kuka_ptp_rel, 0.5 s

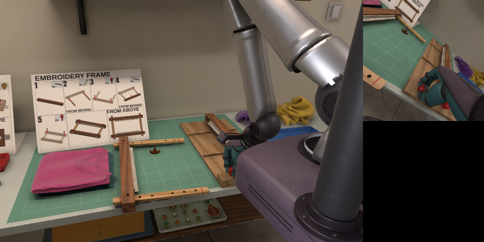R joints -15 55 -13 139 0 -49 17, 378 9 46, 0 0 -100, 99 -11 0, 8, tips 15 35 124, 24 60 126, 6 56 124, -10 43 56, -22 42 51. Torso joints 771. Base. Camera -244 441 538, 85 -35 -40, -37 -93 2

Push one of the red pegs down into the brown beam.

PTP_REL {A1 -0.13, A2 -3.54, A3 -0.52, A4 1.34, A5 -0.56, A6 2.13, A7 -0.32}
GRIP(0.0)
SET_thumb({thumb_x 0.2, thumb_y 1.2, thumb_z -1.0})
SET_middle({middle_x 0.3, middle_y -1.1, middle_z -0.8})
SET_ring({ring_x 0.4, ring_y 1.0, ring_z -0.6})
